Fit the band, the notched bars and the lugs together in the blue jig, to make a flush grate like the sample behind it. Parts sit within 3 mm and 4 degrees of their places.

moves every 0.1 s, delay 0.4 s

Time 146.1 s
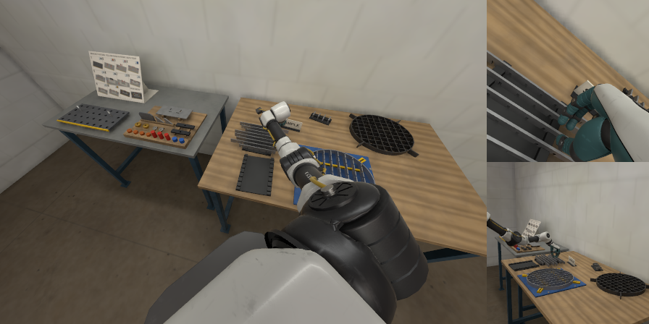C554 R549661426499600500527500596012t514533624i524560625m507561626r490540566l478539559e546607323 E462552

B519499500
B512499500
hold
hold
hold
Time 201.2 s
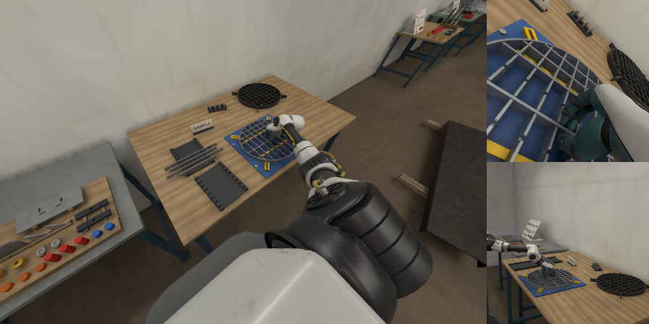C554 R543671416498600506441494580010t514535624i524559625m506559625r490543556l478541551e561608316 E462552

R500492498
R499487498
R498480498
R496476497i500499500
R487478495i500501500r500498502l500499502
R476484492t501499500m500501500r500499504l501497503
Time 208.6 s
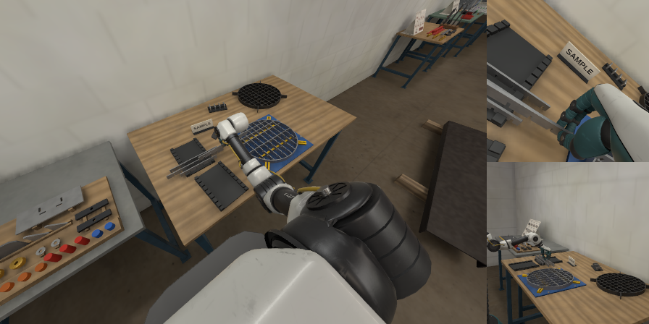C554 R485658397498600502439498579000t515539624i524553625m507553625r490542556l478542551e535623306 E462552

R558497509
R557498509
R558498509501500500500
R557498509
R555497509501500501500
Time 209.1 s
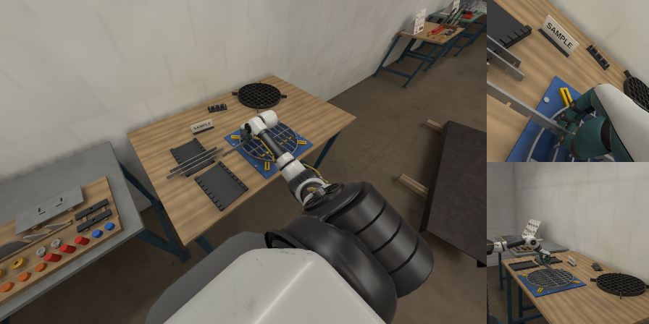C554 R513658403497600503438496579000t515539624i524553625m507554625r490542556l478542551e561615308 E462552

R546497507
R535498505
R519502502
R508506500
R501509499
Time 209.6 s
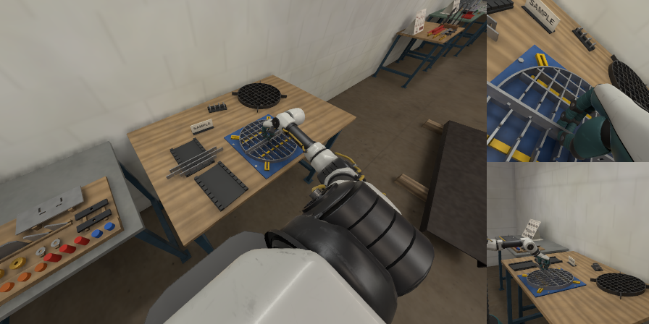C554 R541658408496600504438495579000t515539624i524553625m507553625r490542556l478542551e578603310 E462552

R499509499
R499505498
hold
hold
hold
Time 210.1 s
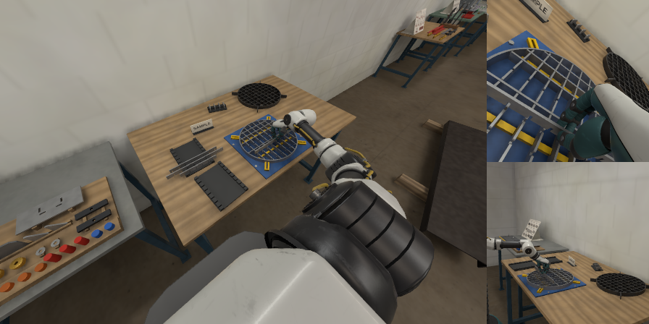C554 R549662409496600504438494579000t515539624i524553625m507553625r490542556l478542551e578602311 E462552

hold
R499498499
R499499500501500500500
R498500500501501500500
R498500499
R499501499
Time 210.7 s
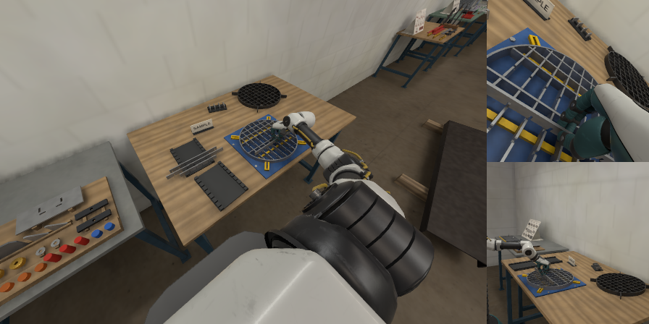C554 R549663409496600504438495579000t515539624i524553625m507553625r490542556l478542551e578603310 E462552

R499503498
R499505498
R499505498
R499505499
R499506499
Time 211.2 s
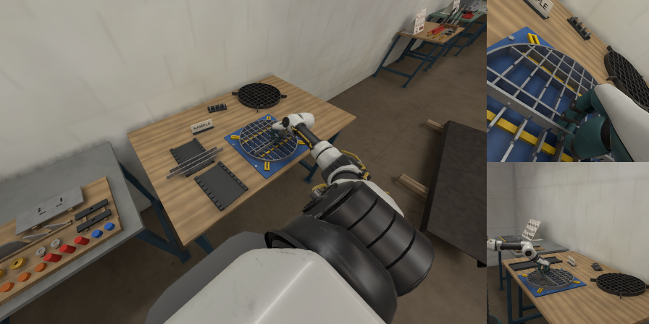C554 R548665410496600505439494579000t515539624i524553625m507554625r490542556l478542551e576604310 E462552

R500506498
R500505498
R500504499
R499502499
hold
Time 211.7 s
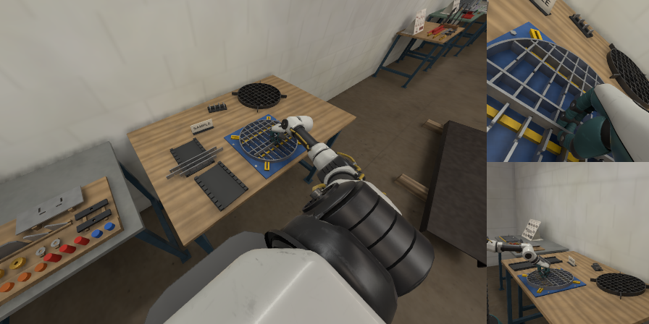C554 R548669410496600505439494579000t515539624i524553625m507553625r490542556l478542551e574606311 E462552

hold
hold
R500498499t501506498i499497499m499497498
Rt500499500i500499500m500499500
Rt500498500i500502500m500502500
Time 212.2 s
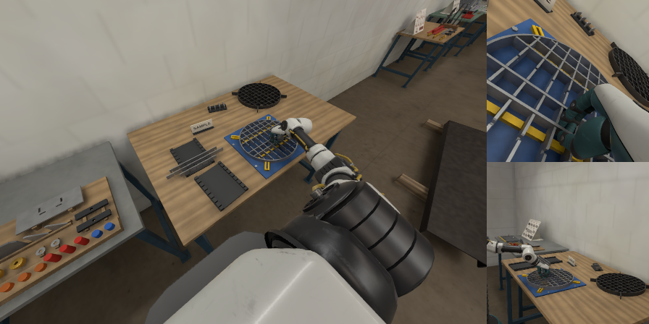C554 R548671410496600505439494579000t515539624i524553625m507553625r490542556l478542551e573607311 E462552

Rt500496500i500505500m500504500
Ri500505500m500504500
R499498498i500505500m500504500r500500501l500500501
hold
Rt500498500
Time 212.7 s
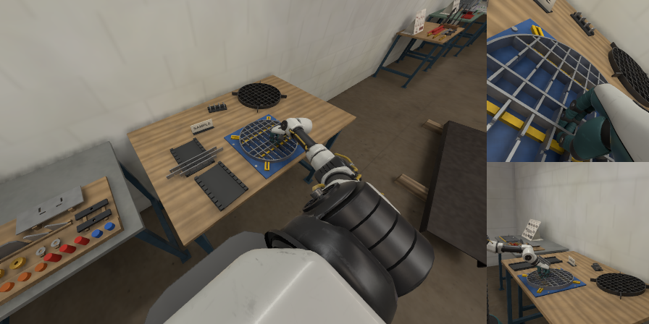C554 R548671410496600505439494579006t515536624i524556626m507556625r490542556l478542551e573607311 E462552

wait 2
Rt500498501
hold
Rt500497501
hold
R500494498
R499488498t499497501
R498481498t500499500
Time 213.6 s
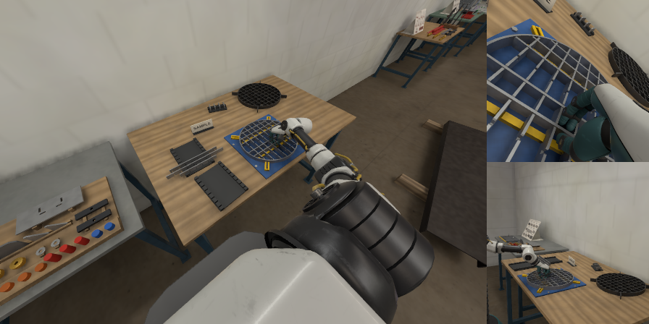C554 R548670410496600505439494579010t515535624i524560625m507559625r490542557l478542552e573607311 E462552

R494477498t500501500m500501500r500498503l501498503
R484479495r500497504l500499503
R472485492r500499506l501498505
R458492488
R449496487499501499500r500501503l501499503
R443497486r500500502l500500502
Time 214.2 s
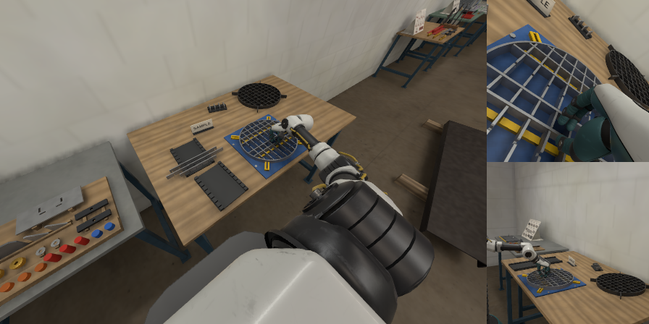C554 R546663409496600505439494579012t515533624i524560626m507560625r490540560l478540554e577604310 E462552

R442498485499500499500r500500502l500500502
R442498485
R443498486
R442498485499500500500
R442498485
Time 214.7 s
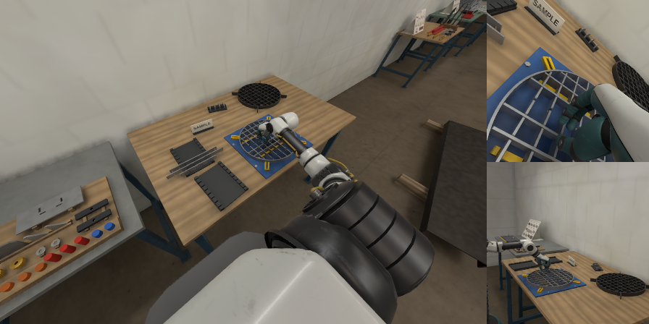C554 R525661404497600504440495580012t515533624i524560626m507560625r490540565l479539559e565615307 E462552

R442498485499500499500
R443498485
R444498485
R443498485499500500500
R443498485499501499500
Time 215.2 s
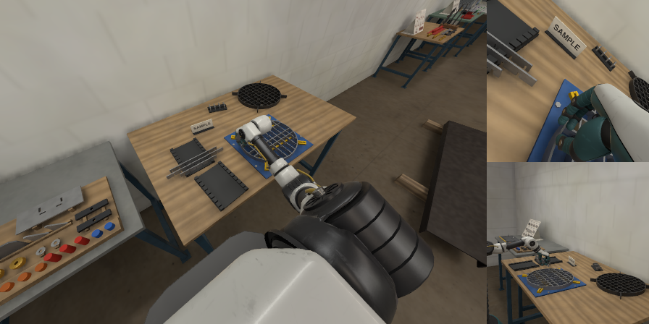C554 R496661397498600503440496580012t515533624i524560626m507560625r490541566l479539560e541624304 E462552

R443498485
R443498485
R444498485500500500500
R447500486
R453501487499500500500
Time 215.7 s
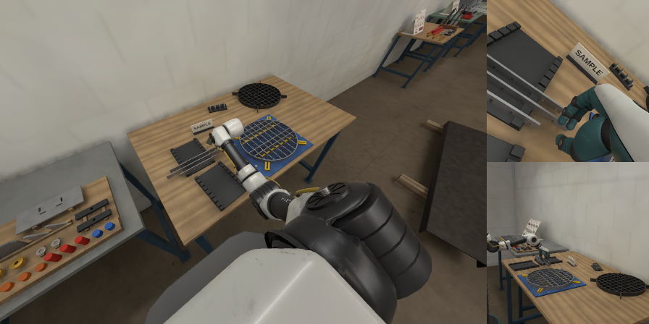C554 R468661390499600501440499580012t515533624i524560626m507560625r490541566l479539560e516624299 E462552

R466504490
R478505493500500500500
R490505496
hold
hold
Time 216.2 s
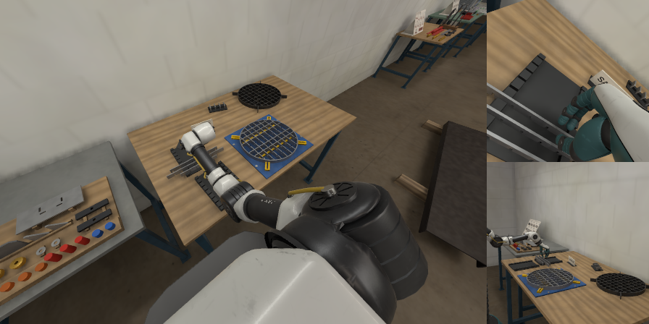C554 R443662384499600499440500580012t515533624i524560626m507560625r490541566l479539560e498617297 E462552

hold
R499501498
R499505498
R500510498
R501513499
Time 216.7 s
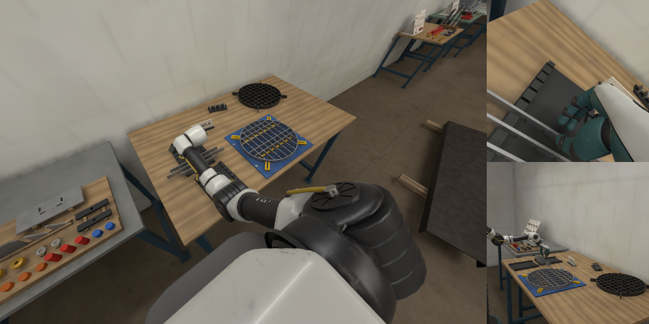C554 R439664383500600500440500580012t515533624i524560626m507560625r490541566l479539560e496616296 E462552

R501512499
R500508499
R499503499
hold
hold
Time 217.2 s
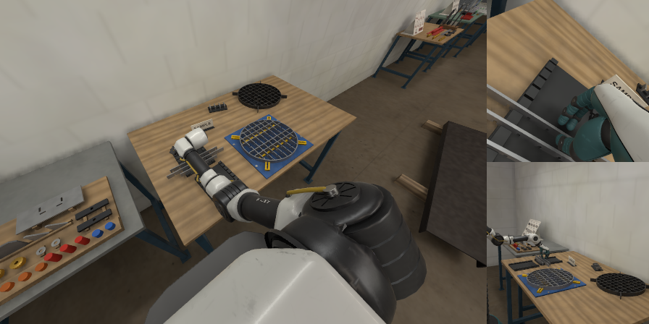C554 R439669383500600499440500580012t515533624i524560626m507560625r490541566l479539560e496617297 E462552

R500498498
Rt500505500i500495500m500496500
hold
R500498499t500505500i500494500m500495500
Rt500504500i500494500m500495500
Rt500504500i500499499m500495500
